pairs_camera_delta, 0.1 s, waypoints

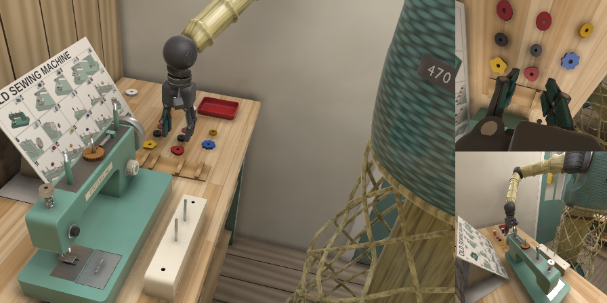R -141 -61 1135, -9 81 57, 97 20 -13, 54. Base. Camera 694, 9 -81 -58

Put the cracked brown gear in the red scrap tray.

position x=-4 y=-35 z=-32 rotation rx=+0.3 ry=+0.3 rz=-0.3 | base forward=+0 left=+0 turn_left=-0.1
